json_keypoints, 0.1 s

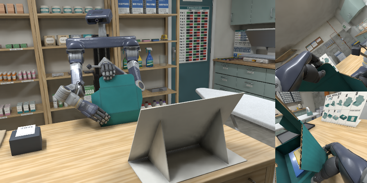R 603 -118 919, -41 56 -72, 83 55 -5, 90, tips 15 -6 125, 21 99 126, 4 99 125, -13 100 122, -28 99 105. L 572 -76 1115, 74 -6 -67, -67 6 -74, 0, tips 16 -39 123, 21 -53 124, 5 -52 124, -12 -51 121, -28 -54 109. Base. Camera 1783 -248 1347, -93 27 -25, 29 96 -3
{"right": {"points": [651.9, -186.0, 1005.3, 556.8, -148.6, 921.8, 648.5, -88.1, 916.9], "thumb": [14.8, -5.9, 124.8], "index": [21.0, 99.0, 125.9], "middle": [3.8, 99.2, 125.0], "ring": [-12.7, 99.5, 121.9], "little": [-27.8, 99.4, 105.0]}, "left": {"points": [483.7, -68.4, 1196.3, 565.3, -75.1, 1108.0, 578.7, -76.3, 1122.8], "thumb": [15.5, -39.2, 123.4], "index": [21.2, -53.2, 124.1], "middle": [4.6, -51.8, 124.0], "ring": [-11.9, -50.7, 121.4], "little": [-27.7, -53.8, 109.1]}, "base": [0.0, 0.0, 0.000]}

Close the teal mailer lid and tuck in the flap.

{"right": {"points": [651.2, -185.7, 1005.7, 556.1, -148.4, 922.2, 647.6, -87.9, 917.3], "thumb": [14.9, -6.0, 125.0], "index": [21.5, 98.2, 125.4], "middle": [3.9, 99.1, 125.4], "ring": [-12.6, 99.3, 121.7], "little": [-27.8, 98.8, 105.5]}, "left": {"points": [462.1, -66.9, 1173.1, 555.4, -75.0, 1097.4, 566.6, -76.0, 1114.0], "thumb": [18.8, -66.2, 110.5], "index": [20.0, -40.5, 118.4], "middle": [4.2, -46.5, 121.3], "ring": [-11.6, -46.1, 119.4], "little": [-27.6, -52.2, 108.7]}, "base": [-0.1, 0.0, 0.000]}
